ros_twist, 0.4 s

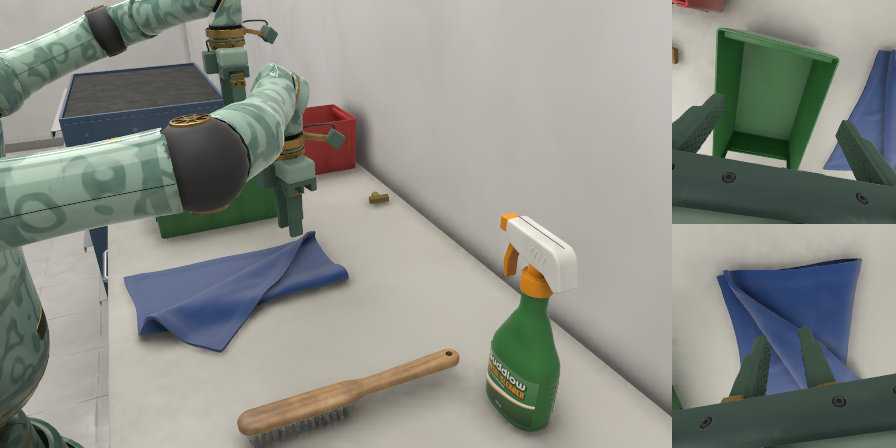R 545 -11 960, 1 0 -100, 19 -98 1, 29. L 520 234 1087, 0 0 -100, 0 -100 0, 110. Camera 349 -751 1351, 31 83 -46, 93 -36 -3

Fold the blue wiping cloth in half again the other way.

right_twist: {linear: {x: -0.149, y: -0.154, z: 0.003}, angular: {x: 0.00, y: 0.01, z: 0.67}}
right_gripper: {position: 0.036}
left_twist: {linear: {x: 0.000, y: 0.000, z: 0.000}, angular: {x: 0.00, y: 0.00, z: 0.00}}
left_gripper: {position: 0.110}
